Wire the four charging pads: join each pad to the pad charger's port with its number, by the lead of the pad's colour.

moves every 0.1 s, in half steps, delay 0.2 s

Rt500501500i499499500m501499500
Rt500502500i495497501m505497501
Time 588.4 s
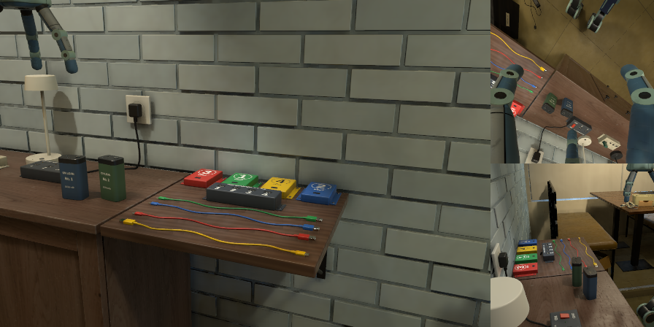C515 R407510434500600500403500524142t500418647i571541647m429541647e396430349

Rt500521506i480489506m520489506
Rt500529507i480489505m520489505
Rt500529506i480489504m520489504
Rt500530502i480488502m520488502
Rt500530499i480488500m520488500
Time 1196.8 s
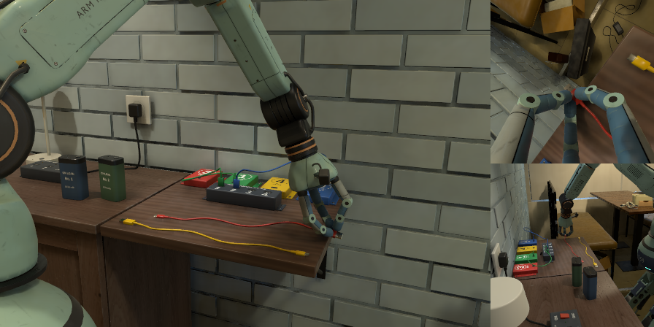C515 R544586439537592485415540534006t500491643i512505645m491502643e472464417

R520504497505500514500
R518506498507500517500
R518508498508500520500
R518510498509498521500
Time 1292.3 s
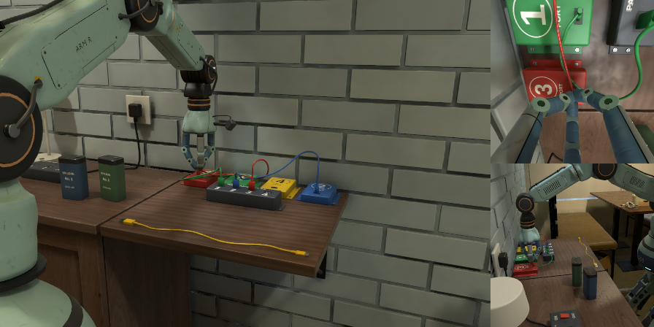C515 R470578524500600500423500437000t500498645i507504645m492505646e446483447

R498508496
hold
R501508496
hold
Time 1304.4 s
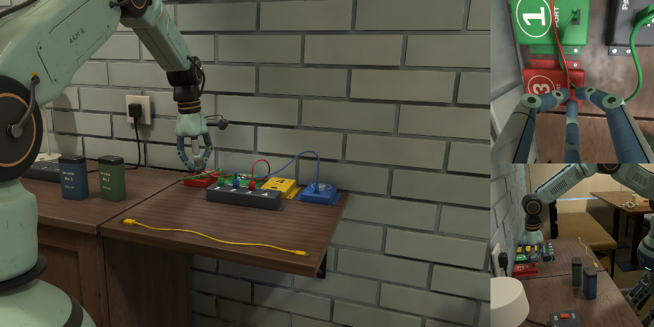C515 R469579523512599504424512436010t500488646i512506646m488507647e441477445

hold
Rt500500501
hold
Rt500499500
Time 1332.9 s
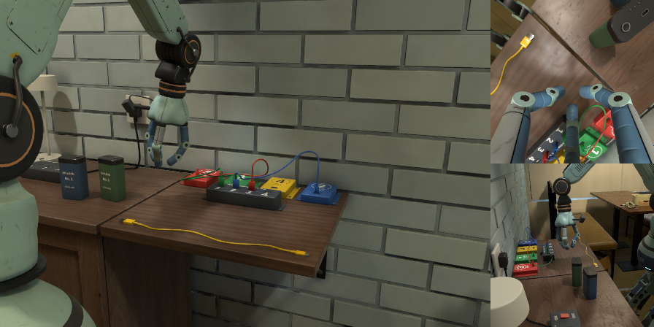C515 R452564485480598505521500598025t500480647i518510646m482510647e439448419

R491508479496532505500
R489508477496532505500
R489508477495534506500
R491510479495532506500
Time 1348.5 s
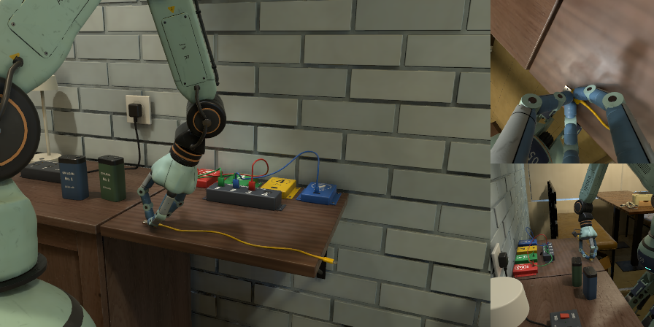C515 R453587454455588513585547475006t500493643i512504644m488503644e454453418

R523500492
R529500491
R531500491
R531500491
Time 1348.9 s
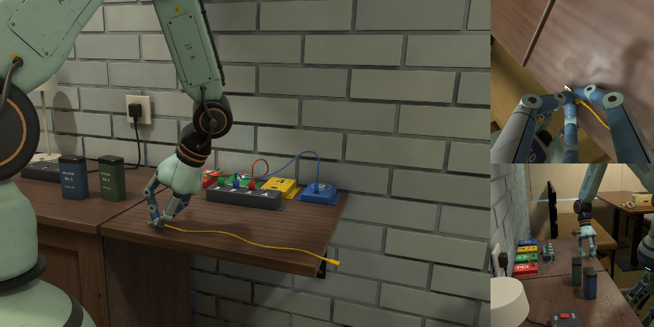C515 R457587452455588513585547475006t500493643i512504644m488503644e456454417

R529502491
R525502493
R521500495
R515500496
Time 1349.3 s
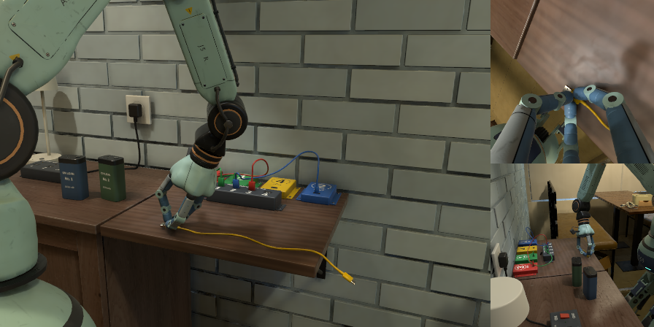C515 R464587450455588513585547475006t500493643i512504644m488503644e460455417

hold
R503500500
hold
hold
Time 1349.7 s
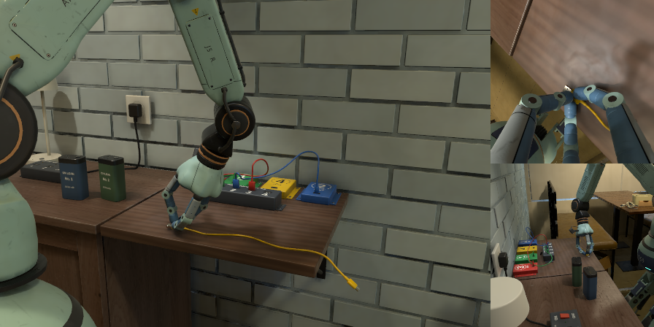C515 R466587450455588513585547475006t500493643i512504644m488503644e461456416

hold
hold
hold
hold
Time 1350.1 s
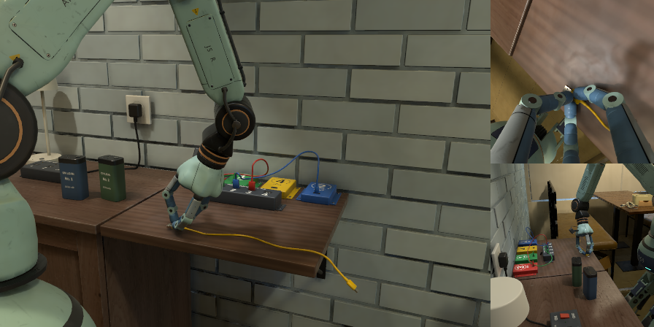C515 R466587450455588513585547475006t500493643i512504644m488503644e461456416

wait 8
Rt500498500i493500497m506500497
Rt500493503i499503500m501503500
Rt500488504i504506502m496506502
Rt500489503i506506502m494506502
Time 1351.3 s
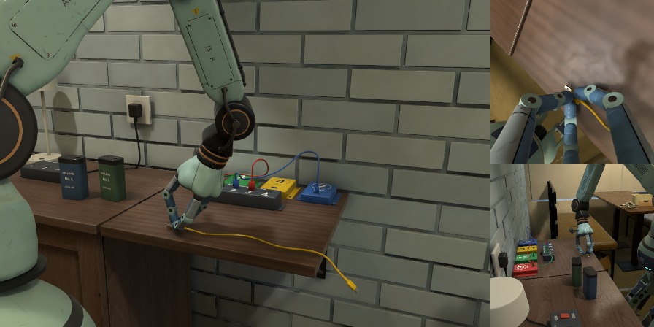C515 R466587450455588513585547475007t500491643i512504645m488504645e461456416

Ri507505502m493505502
Ri504503501
Ri501501500m498501500
hold
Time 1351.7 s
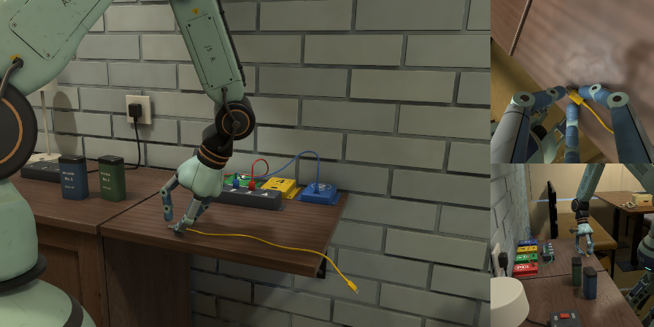C515 R466587450455588513585547475025t500480646i518510647m482510647e461456416

Rm501500500
hold
R500498500
R500492500
R500484500
R501478498
R502472501
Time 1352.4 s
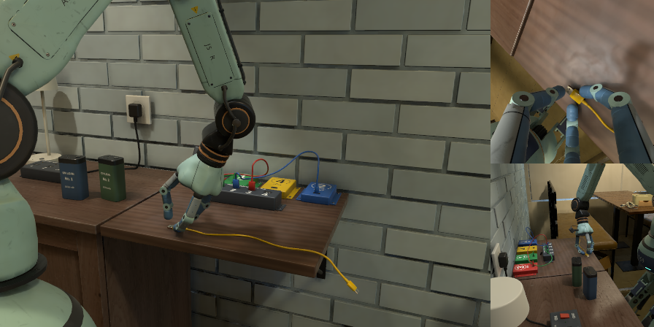C515 R466585450455588513585547475025t500480646i518510646m482510647e460454415

R505464506
R505470506
R502486504
hold
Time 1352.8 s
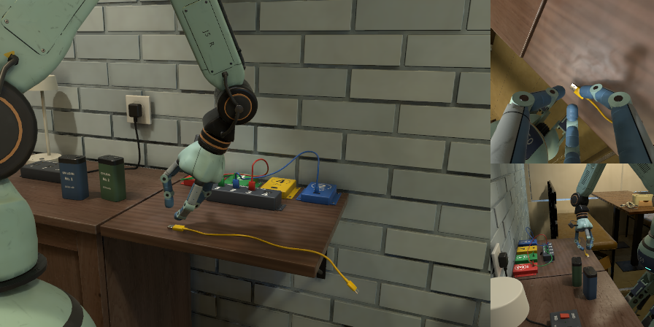C515 R467578450455588513585547475025t500480646i518510646m482510647e457451412

hold
R503500500m501499500
R516490502502498497500t500510500i491495500m509495500
R535480503505494494500t500503499i496498498m504497498
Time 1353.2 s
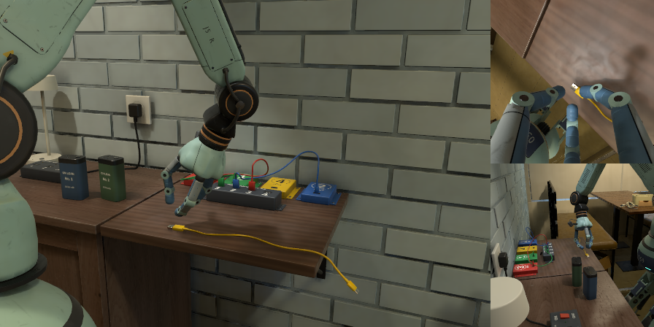C515 R467578451455588513585547475025t500480646i518510646m482510647e457451412

R553472506505492489500t500503500i497498500m503498500
R567466509508492486500t500504500i496498500m504498500
R571466514509490484500t500503501i498499501m503499501
R570470519509490484500t500504500i496498500m504498500
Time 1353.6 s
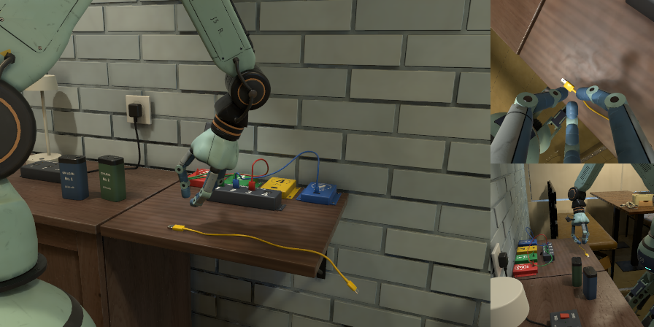C515 R478572452461591515589541482014t500485646i513508646m487507646e457449409

R567474524509490484500t500502499i497498498m503498498
R567476526509490484500t500505497i493496496m507496496
R566480528509490484500t500501499i499499499m502499499
R565484530509490484500t500503499i497498499m504497498
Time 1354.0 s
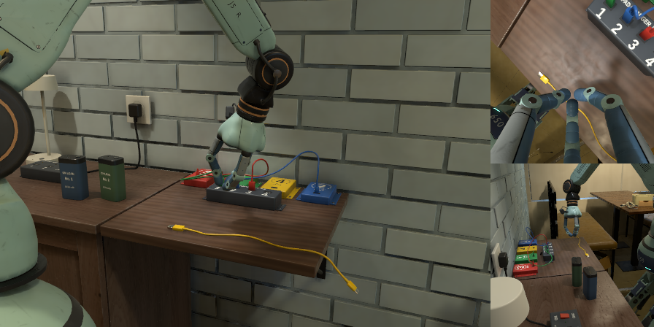C515 R494566457470594519595531492003t500490645i508505645m493505645e459450408

R561490532510490483500t500505498i493496497m507496496
R557494534510488483500t500506497i492496495m508495495
R555496537507490483500i493496496
R554498542503492485500
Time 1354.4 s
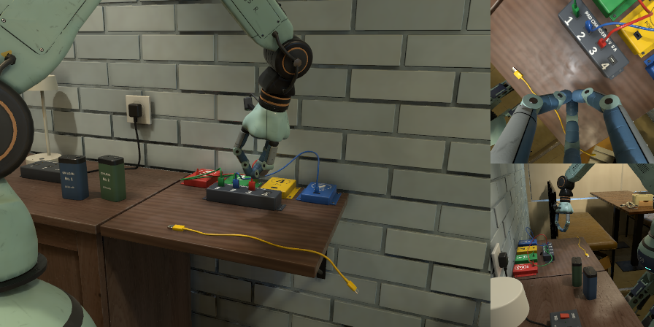C515 R508564464480595523598520502000t500492645i507503644m494503644e463452410

R551500549503490485500t500505498
R548504557505490484500
R543504556503492482500
R538502553503494485500m508496496
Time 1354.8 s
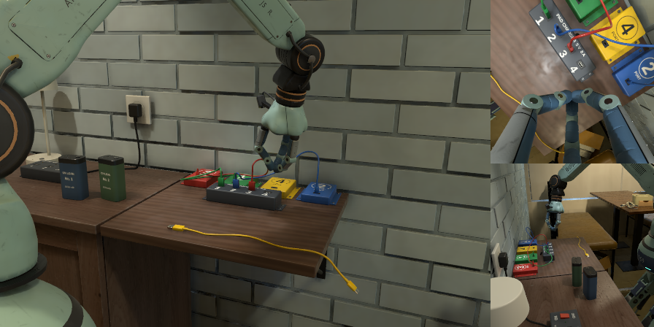C515 R519564475489596524599509509000t500492645i507503644m494503644e467458415

R528504540503494490500t500498501i501501501m499501501
R518504530502496494500t500501500i497499499m503499499
R510502517501498496500t500505498i493496496m507496496
Rt500507497i491496495m508495495
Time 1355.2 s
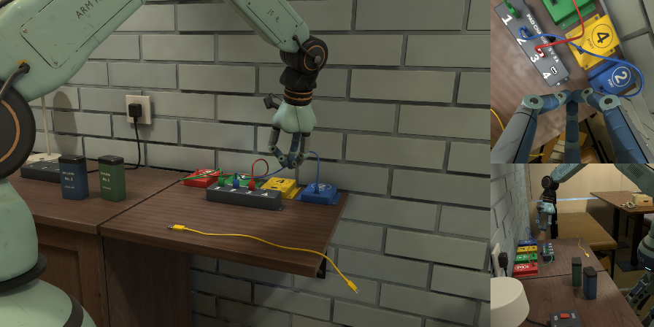C515 R526565484496597525599501514001t500491646i507504645m493504645e470464419

R500500500t500498501i502502502m497502502
hold
R500502500
R500508500500500503500
R500518503499500504500
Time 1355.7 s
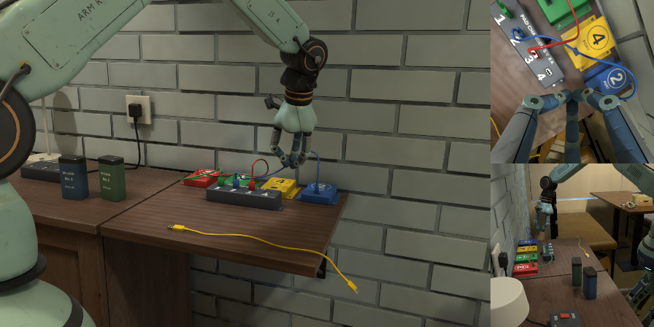C515 R527565485497597525599500514003t500490646i508505646m492505646e470464419

R502528504497500508500
R503534507496498509500
R503534510497498510500
R503532512499498509500
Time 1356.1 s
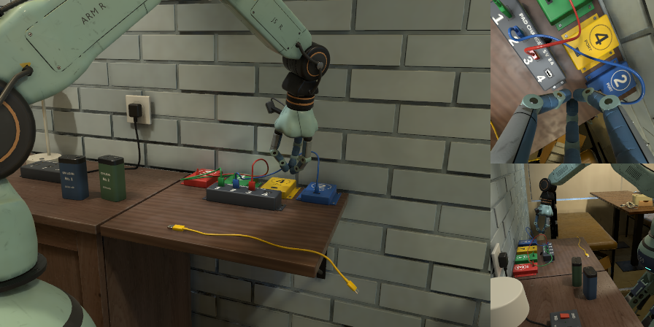C515 R527569485492597524599504514005t500490646i509505647m491505647e473469422

R502530514498500506500
R500528517498500503500
R495526524
R492522529
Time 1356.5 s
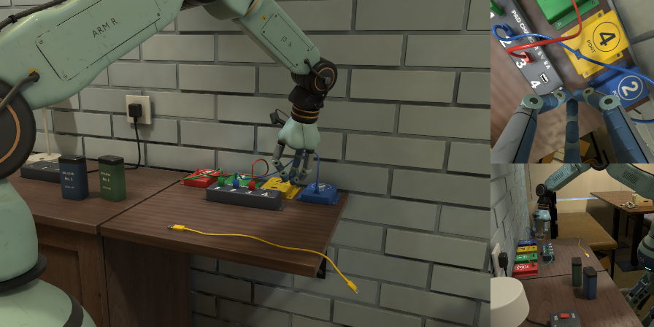C515 R527576488486597522598510515005t500490646i509505647m491505647e477477425

R489512529
R486504529
R484502528
R480502528
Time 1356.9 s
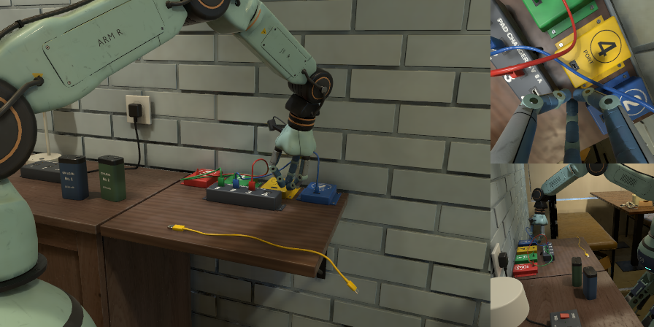C515 R525580494486597521598511515005t500490646i509505647m491505647e476481428

R478502526
R482500522
R484498518
R489498515
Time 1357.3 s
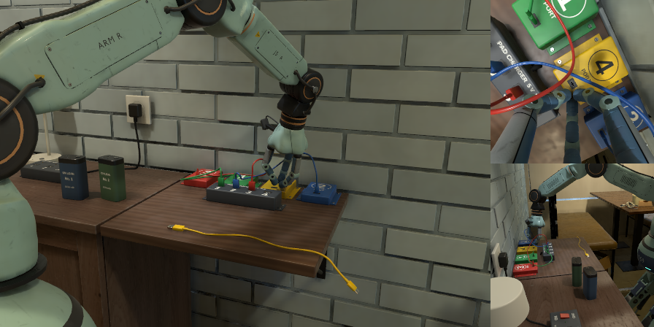C515 R521580500486597521598511515005t500490646i509505647m491505647e474482431

R495500506
hold
hold
R495500504
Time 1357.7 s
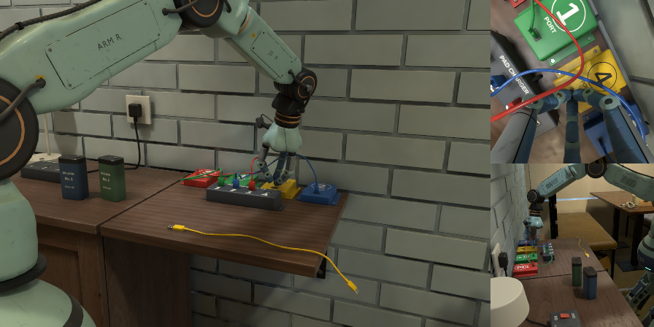C515 R519580502486597522598511515005t500490646i509505647m491505647e474483432

R490500507
R485502514
R482502519
R480502520
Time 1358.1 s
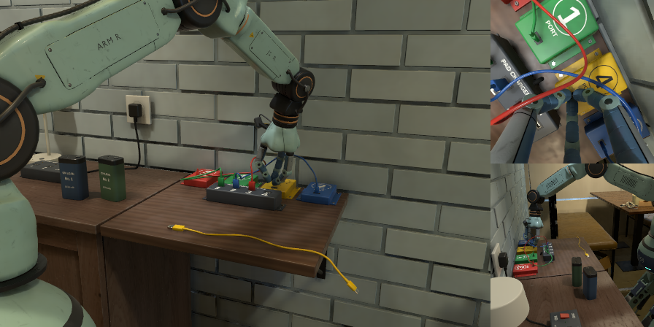C515 R517580504486597522598511515005t500490646i508505647m491505647e473483433

R482502519
R483502517502498501500i501499500
R483500517
R488500513500500500500
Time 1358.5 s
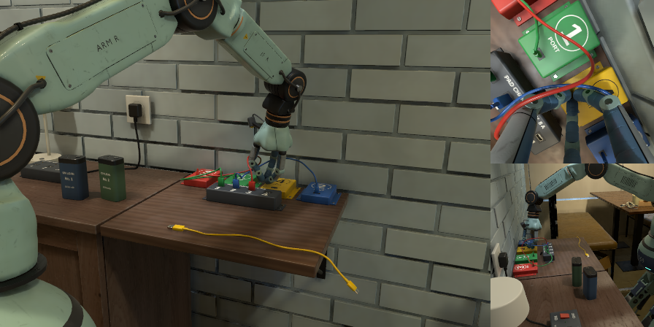C515 R513581508486596522598511516005t500490646i508505647m491505647e471484434

R491500509t500500501
hold
R498500503
hold
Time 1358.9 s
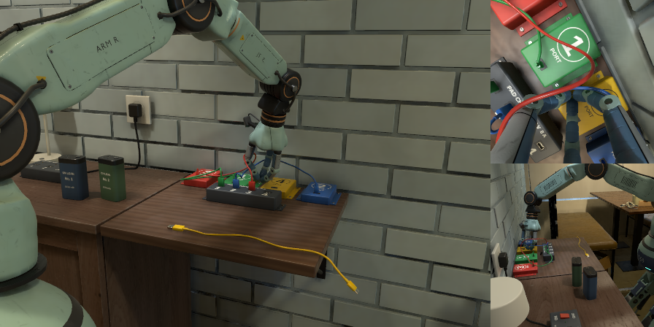C515 R511581510486596522598511516005t500490647i509505646m491505647e470484435

hold
R507498493
R517498483
R527498473t500500499
R535496466
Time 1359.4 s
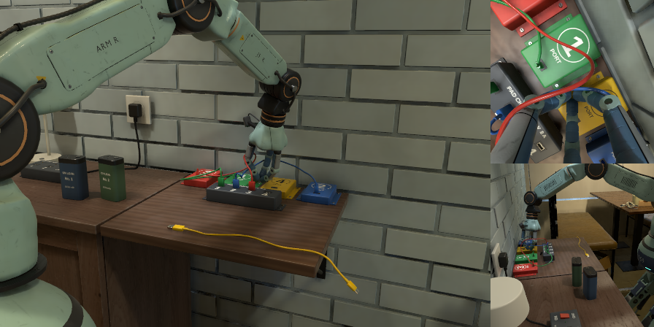C515 R512581509486596522598511516005t500490647i509505646m491505647e471484435

R535494461
R534494460i500501500
R533490462
R533488462
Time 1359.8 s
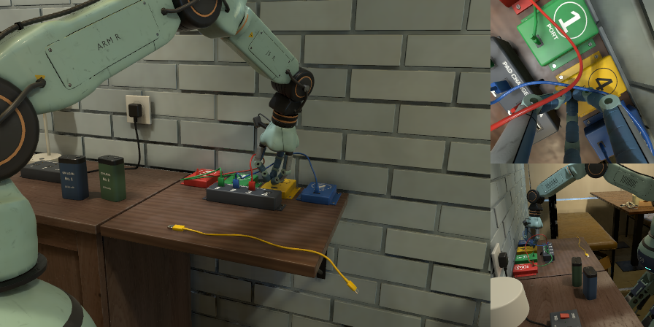C515 R519580502486596522598511516005t500490646i509504647m491505647e474482431

R530484462
R525480466
R519476467
R513476472
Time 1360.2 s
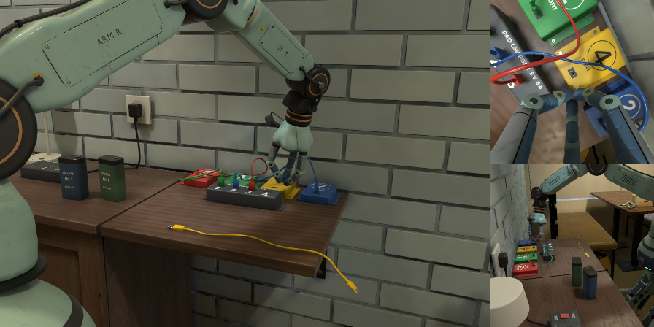C515 R526577493486596522598511516005t500490646i509505647m491505647e477479426

R508480479
R507484487
R504490495
hold
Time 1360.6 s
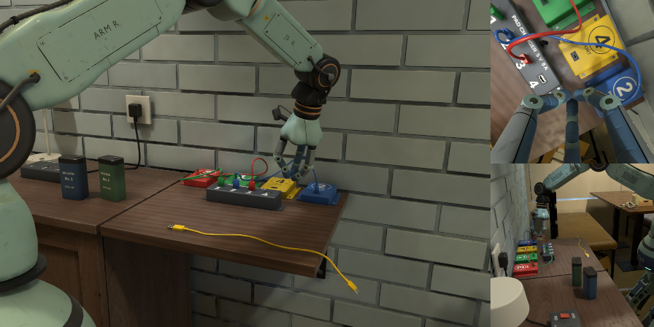C515 R529572488486596522598511516005t500490646i509505647m491505647e477475423

hold
R501496491497506500500t500494500i505503500m495503500
R503492482493514500500t500490500i508505500m492505500
R507488473491524499500
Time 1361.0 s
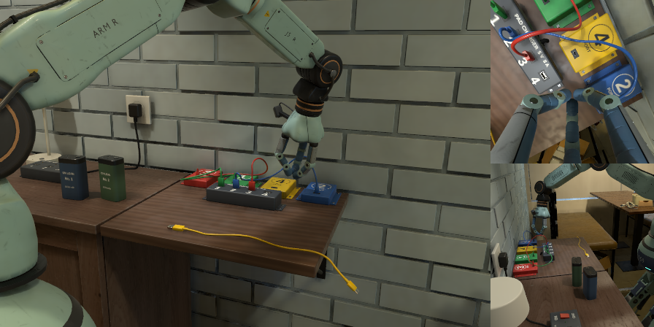C515 R529571487486597522598511515005t500490646i509505647m491505647e476474423

R509486467488530499500
R511484461487532498500
R512486457485532497500i501500500
R512488457487532498500
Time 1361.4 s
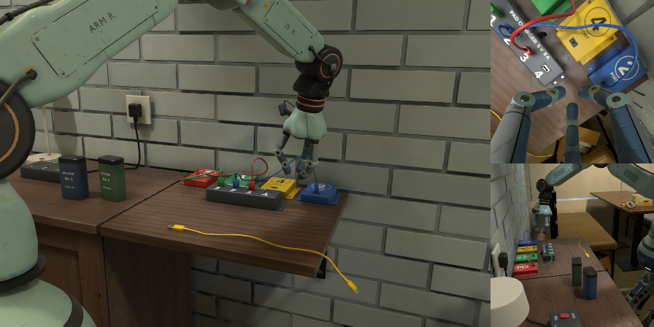C515 R530568481490598517599511496023t500480646i516510647m484510647e475470421

R513494458487532498500
R516498457490534497500
R517500456494532495500
R520502452493532493500
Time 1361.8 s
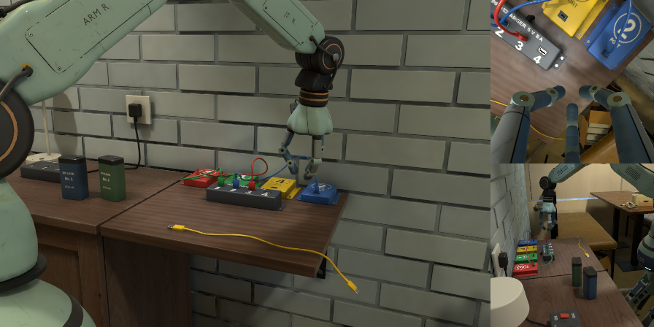C515 R534566471495599509595507470024t500480646i517510647m483510647e474466418

R524504450494534491500
R524510450496534492500
R526512450496534492500
R527514446494534491500
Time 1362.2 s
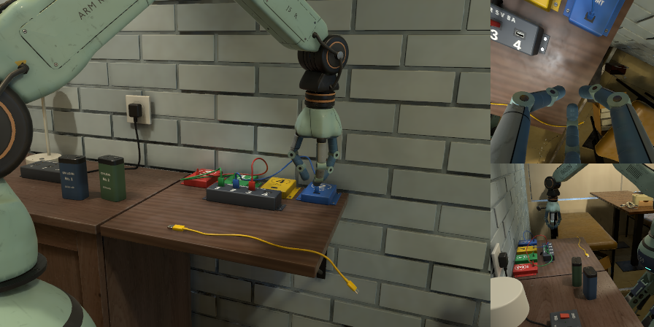C515 R538567460502600506585501447024t500480646i517510647m483510647e473463414

R525516444494532491500
R523516448496532492500
R520518448496534492500
R514520446493534493500
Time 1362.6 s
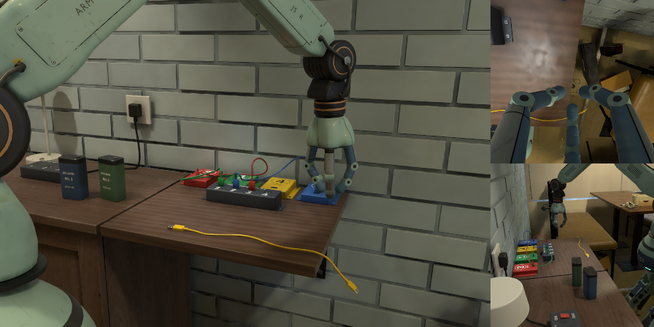C515 R544570448509600501568494427024t500480646i517510647m483510647e475462411

R510522448494532491500
R506526447498532489500
R503530448501530488500
R502540447501528488500
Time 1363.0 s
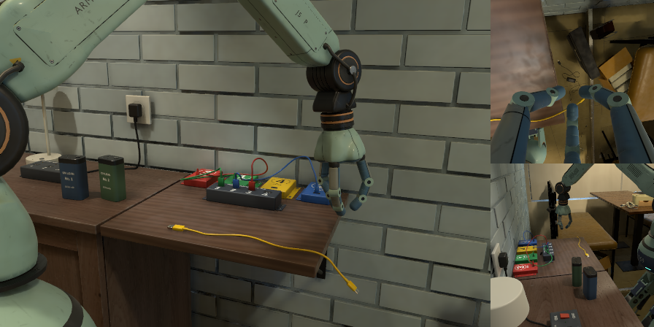C515 R548575436515599495547488412024t500480646i517510647m483510647e476461408

R499550447499528487500
R496550450501526488500
R494546456501522488500
R495538466500518490500
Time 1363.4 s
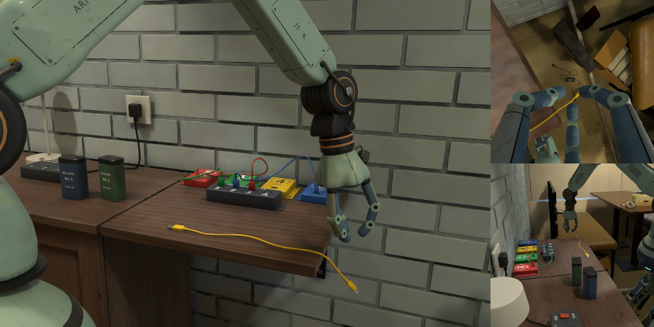C515 R548585424522597491525486404024t500480646i517510647m483510647e478462407

R496528478500512493500
R498516486500506497500
R499506494500502500500
hold
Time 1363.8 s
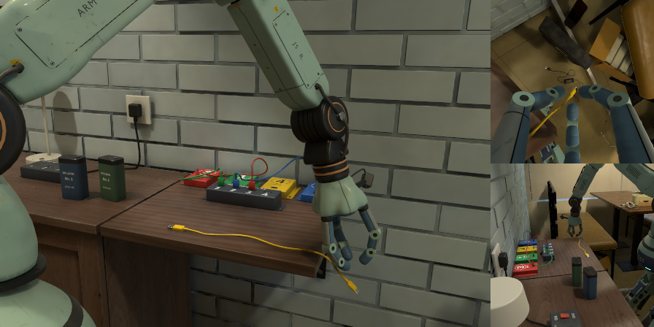C515 R547592418527596489513485402024t500480646i517510647m483510647e480464407

hold
R500504497498498499500
R499508494496494499500
R499514492496490499500
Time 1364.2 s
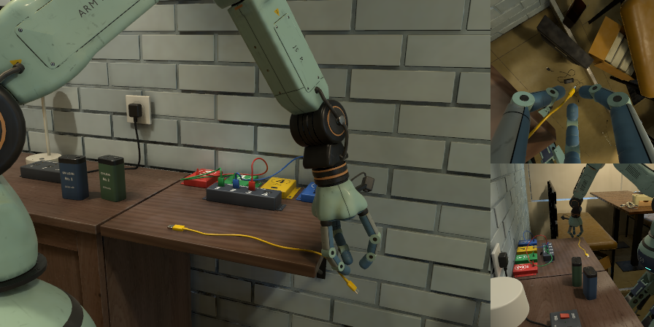C515 R547592417527596489512485402024t500480646i517510647m483510647e480464407

R499518492496486499500
R499520492496488499500
R497520493496490499500
R496520495
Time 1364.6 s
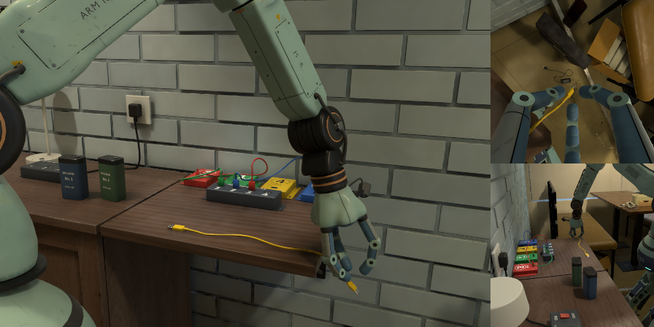C515 R547596416528595488520482404024t500480646i517510647m483510647e481466408

R495518496498498499500
R495514496
R497510498
hold
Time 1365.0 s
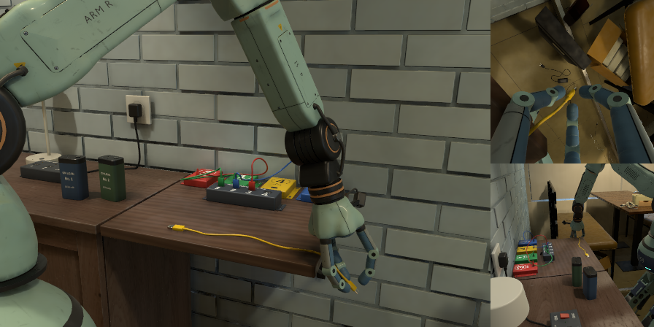C515 R546600415529595487524480405024t500480646i517510647m483510647e483468408

hold
hold
R500502497
hold
hold
